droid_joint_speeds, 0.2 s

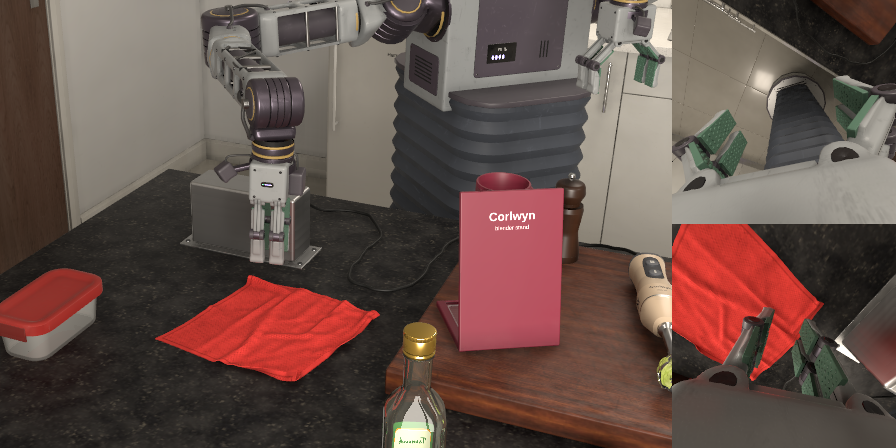R joints 38 86 -37 84 85 -91 116, 485 -675 96, -1 -4 -100, -87 49 -1, 36. L joints 128 25 -105 109 -57 82 -103, 430 -6 270, 0 0 -100, 0 -100 0, 112. Torso joints 380. Camera 1790 -1124 761, -84 36 -41, 39 92 2

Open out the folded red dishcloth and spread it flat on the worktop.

[-0.28, 0.55, -0.17, 0.36, 0.54, 0.46, 0.69, 0.64, 0.00, 0.00, 0.00, 0.00, 0.00, 0.00, 0.00, 0.00, 0.000]
